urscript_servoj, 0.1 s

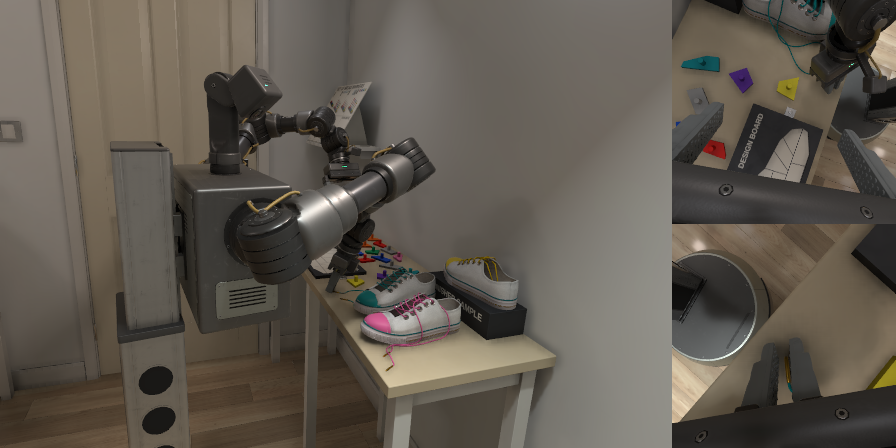R joints 110 -15 -121 93 -33 26 -110, 384 143 15, -25 24 -94, 70 72 0, 12. L joints 131 51 -114 103 -64 44 64, 501 273 245, 1 -50 -86, -100 -1 0, 110. Torso joints 610. Base. Camera -154 -898 507, 45 86 -25, 89 -46 4
servoj([1.9216, -0.2576, -2.1070, 1.6228, -0.5798, 0.4530, -1.9208]) # right
rq_move(226) # right
servoj([2.2909, 0.8861, -1.9927, 1.7973, -1.1089, 0.7636, 1.1200]) # left
rq_move(0) # left
set_torso([0.610])
set_base([0.000, 0.000, 0.0000])

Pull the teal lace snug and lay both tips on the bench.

servoj([1.9257, -0.2581, -2.1045, 1.6231, -0.5809, 0.4553, -1.9171]) # right
rq_move(215) # right
set_base([0.000, 0.000, 0.0001])
